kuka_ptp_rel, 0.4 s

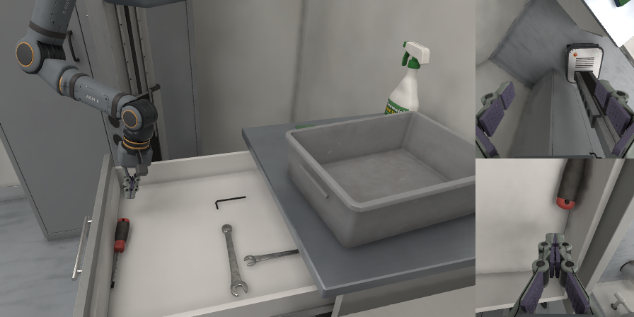R joints -27 23 106 12 -89 42, 241 -352 86, -18 -18 -97, -55 -79 25, 0. L joints -2 134 119 130 -69 22, 402 337 538, 0 0 -100, 0 -100 0, 106. Torso joints 898. Camera 858 -794 650, -44 71 -55, 85 53 0

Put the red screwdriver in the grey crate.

R: PTP_REL {A1 -0.24, A2 0.66, A3 -2.77, A4 0.64, A5 2.98, A6 -0.37}
L: PTP_REL {A1 0.02, A2 0.11, A3 0.06, A4 0.08, A5 0.06, A6 0.02}
